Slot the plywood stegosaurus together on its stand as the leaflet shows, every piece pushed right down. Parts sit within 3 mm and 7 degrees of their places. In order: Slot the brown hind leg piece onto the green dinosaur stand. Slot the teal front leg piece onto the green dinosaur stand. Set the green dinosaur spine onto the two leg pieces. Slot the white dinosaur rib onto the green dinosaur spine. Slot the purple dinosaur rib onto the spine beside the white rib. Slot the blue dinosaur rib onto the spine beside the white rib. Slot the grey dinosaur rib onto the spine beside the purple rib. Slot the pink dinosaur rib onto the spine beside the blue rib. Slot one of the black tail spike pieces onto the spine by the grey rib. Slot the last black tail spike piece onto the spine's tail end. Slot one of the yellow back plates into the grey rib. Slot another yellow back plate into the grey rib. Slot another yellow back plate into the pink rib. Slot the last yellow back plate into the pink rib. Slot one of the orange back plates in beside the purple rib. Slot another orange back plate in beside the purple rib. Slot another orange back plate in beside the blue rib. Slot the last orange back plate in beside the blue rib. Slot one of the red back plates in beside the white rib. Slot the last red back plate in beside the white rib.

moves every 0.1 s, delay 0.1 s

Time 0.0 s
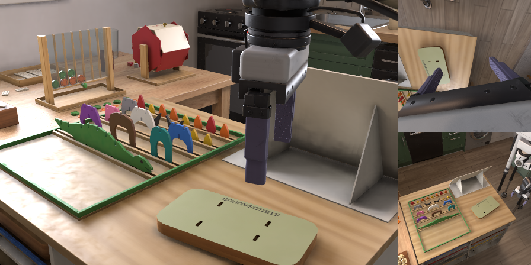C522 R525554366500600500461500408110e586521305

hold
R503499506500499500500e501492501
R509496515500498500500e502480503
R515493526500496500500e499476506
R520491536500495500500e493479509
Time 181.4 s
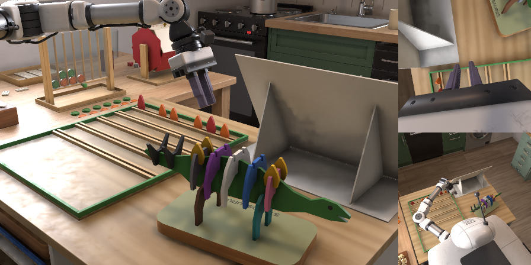C522 R509584506535589472438500422021e399538524

R503517546498502498500
R512519543498502498500
R519522544499501498500
R523524539499501498500
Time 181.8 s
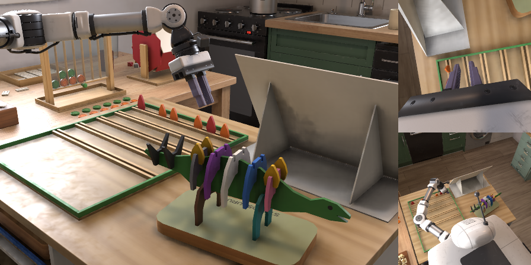C522 R510591526537587468435499424021e401544523

R522524533499501498500
R515521521
R509517512
R504511504
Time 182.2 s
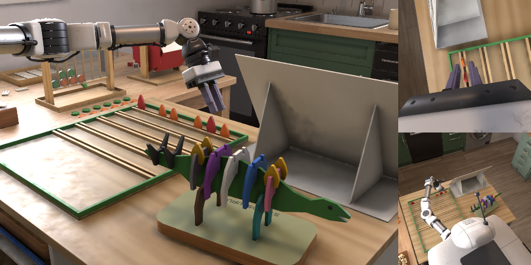C522 R518601540538586465434499425021e416548518

R503506500
hold
hold
hold
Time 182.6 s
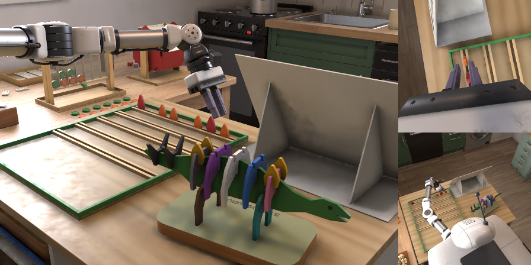C522 R519604541538586466434500425021e418549517

hold
hold
R502505498
R505511496
R508517493500501500500
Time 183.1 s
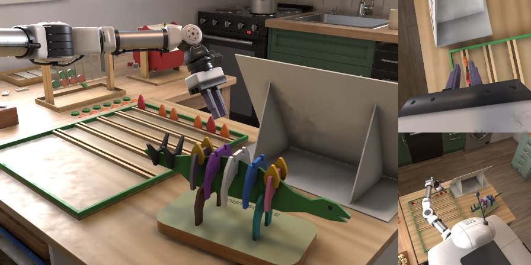C522 R520605540538586466434500425021e418549517

R508518492
R507516493
R505511494500500500496
R503506496
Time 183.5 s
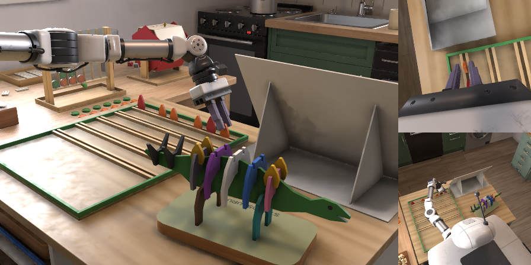C522 R523612537538586465433500426021e421552515

R501504499
R500502500500500500506
hold
R500500500500500500483
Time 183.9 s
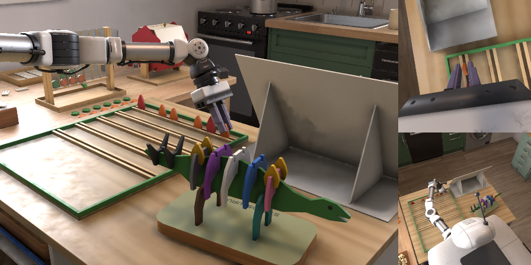C522 R523613536538586465433500426017e422553514

hold
hold
hold
R500498500
R500490500
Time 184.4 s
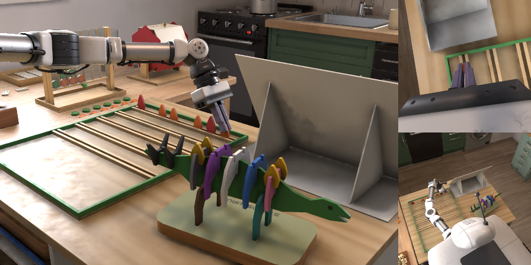C522 R523613536538586465433500426005e422553514

R500479500
R499466499
R498457495
R494455484500499500500
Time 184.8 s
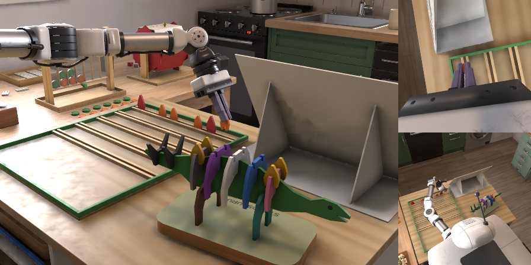C522 R523603536538586466433500425005e420549516

R489458473500498500500
R486464463
R486469458499498500500
R487474453499498500500
